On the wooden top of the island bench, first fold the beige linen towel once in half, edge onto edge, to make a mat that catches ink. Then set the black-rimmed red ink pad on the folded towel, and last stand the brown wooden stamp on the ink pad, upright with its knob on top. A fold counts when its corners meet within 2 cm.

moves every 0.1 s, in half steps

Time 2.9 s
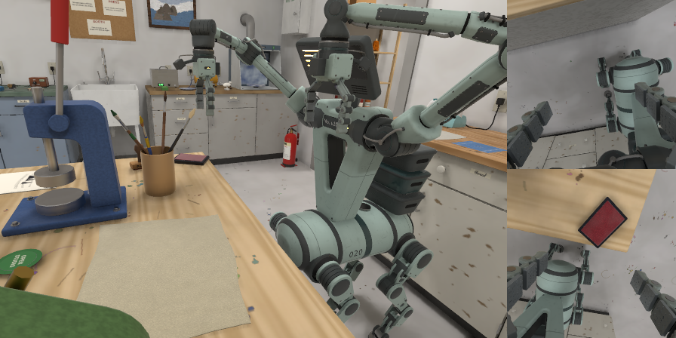C521 R461543487500600500461500592116e493495565 L542538423500600500461500592116e619490390

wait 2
L500498497
L501498491500498503500
L502498484502494504500e517508497
L504496478504492505500e522508501
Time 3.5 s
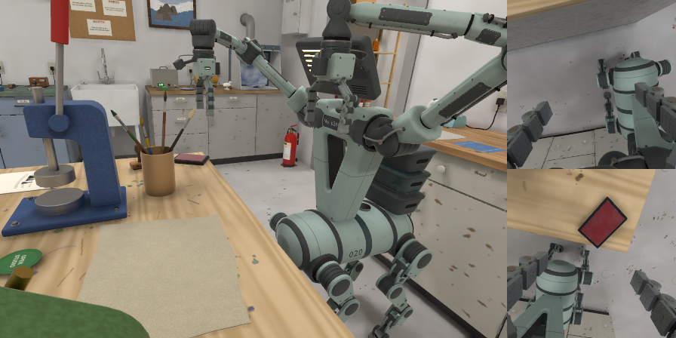C521 R461543488500600500461500592116e493495565 L542537421498600501459498591116e621491390

L503494472503492507500e526512499
L503494468503492510500e528516495
L507494463505490511500e534520495
L509494457506488509500e536522494
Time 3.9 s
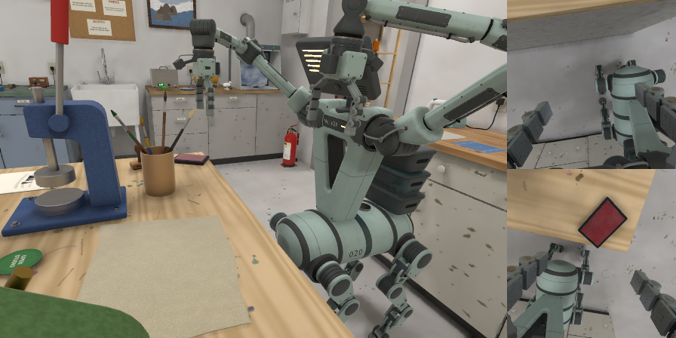C521 R461543488500600500461500592116e493495565 L543536414491600504453492588116e628495389

L510496453506486509500e536528494
L511498451506486512500e539532494
L512500449508488513500e540538492
L513502445509488514500e540542489
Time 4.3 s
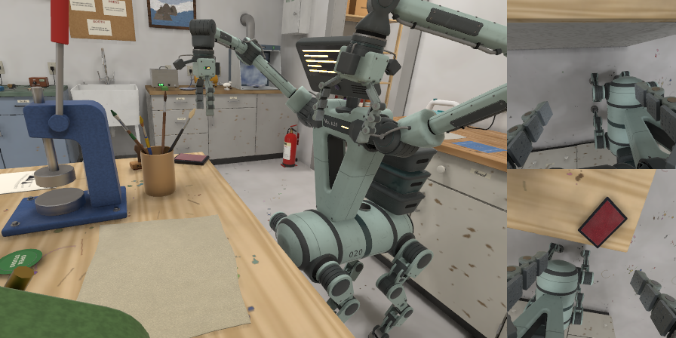C521 R461543488500600500461500592116e493495565 L545535403482598509446482582116e636502387

L511508444509486514500e538548488
L511512444511488513500e534550487
L510518445512490514500e529554487
L506524447512490514500e523558485
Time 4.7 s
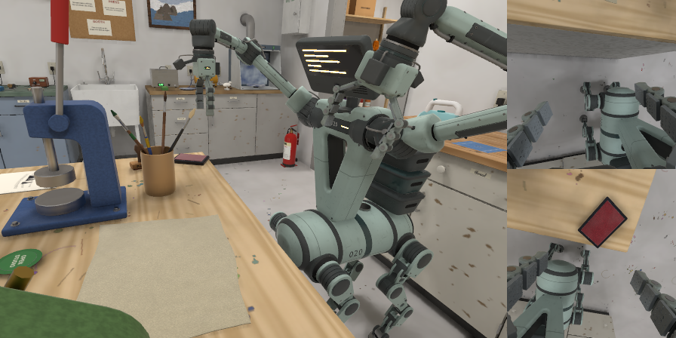C521 R461543488500600500461500592116e493495565 L547538391469594517442468574116e644515383

L501530451512492511500e516562482
L496534455513494512500e508562481
L489540460513498512500e501564478
L482542467512500511500e492560477
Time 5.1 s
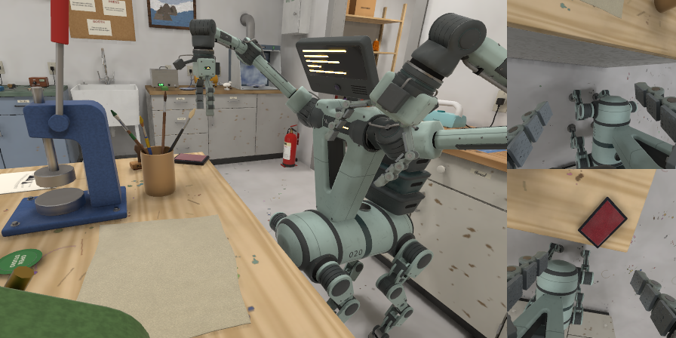C521 R461543488500600500461500592116e493495565 L546546381459588526443454568116e646529379

L473544473511502508500e482560474
L465546480510504507500e473558473
L458546487508506506500e464554471
L452544495504508505500e459548471
